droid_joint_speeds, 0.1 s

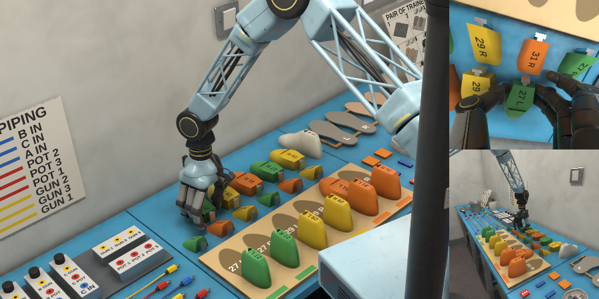R joints -6 55 17 95 -22 34 -80, 730 226 31, -1 3 -100, -41 91 3, 45, tips 0 -39 176, 30 50 178, 0 29 179, -30 30 179. Torso joints 530. Camera -557 700 1067, 78 -33 -53, -44 -89 -9

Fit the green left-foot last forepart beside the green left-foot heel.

[0.01, -0.05, 0.02, 0.02, 0.01, 0.03, -0.01, 0.80, 0.000, -0.048, 0.014, 0.000, 0.000, 0.000, 0.000, 0.000, 0.000, 0.000, 0.000, 0.000, -0.001]
